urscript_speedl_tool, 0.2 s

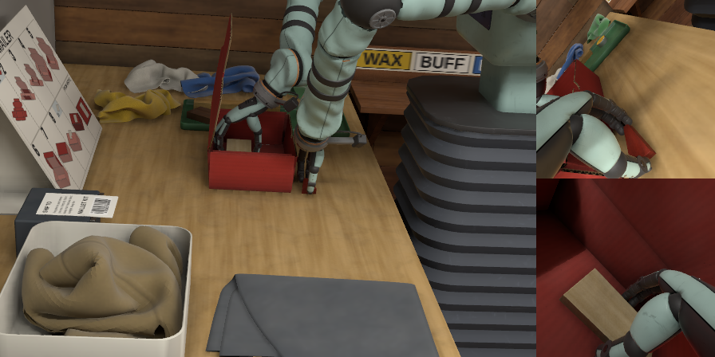R -17 630 1582, 1 100 0, -100 1 -3, 59, tips 12 3 105, 18 74 105, 3 74 105. L 121 630 1440, -1 100 0, 13 0 -99, 41, tips 12 -11 104, 18 -67 105, 4 -63 105. Base. Camera 645, 3 40 92, 100 -7 0

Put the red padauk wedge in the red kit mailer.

speedl(in_tool([0.000, 0.000, 0.000, 0.00, 0.00, 0.00]), a=5) # right
rq_move(57) # right
set_thumb([0.000, 0.000, 0.000]) # right
set_index([0.000, 0.000, 0.000]) # right
set_middle([0.000, 0.006, 0.000]) # right
speedl(in_tool([0.000, 0.000, 0.000, 0.00, 0.00, 0.00]), a=5) # left
rq_move(173) # left
set_thumb([0.000, 0.000, 0.000]) # left
set_index([0.000, 0.000, 0.000]) # left
set_middle([0.000, 0.000, 0.000]) # left
set_base([0.000, 0.000, 0.00])
